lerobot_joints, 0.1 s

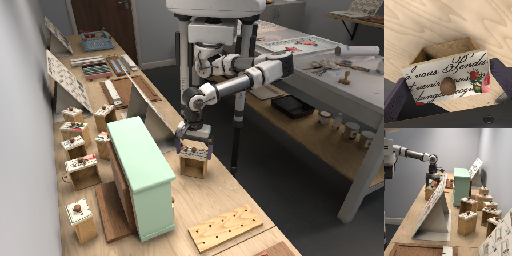R joints -64 105 93 119 78 80 -52, 663 30 102, 0 0 -100, -4 -100 0, 110. Torso joints 659. Base. Camera 1406 208 718, -81 -20 -55, -24 97 0
{"j1.pos": -63.9, "j2.pos": 104.9, "j3.pos": 93.1, "j4.pos": 119.2, "j5.pos": 78.4, "j6.pos": 80.1, "j7.pos": -51.6, "grip.pos": 100, "t1.pos": 658.8, "forward.pos": 0.0, "left.pos": 0.0, "turn_left.pos": 0.0}

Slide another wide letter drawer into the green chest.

{"j1.pos": -63.8, "j2.pos": 104.6, "j3.pos": 93.6, "j4.pos": 119.3, "j5.pos": 78.9, "j6.pos": 79.7, "j7.pos": -52.2, "grip.pos": 100, "t1.pos": 658.7, "forward.pos": 0.0, "left.pos": 0.0, "turn_left.pos": 0.0}
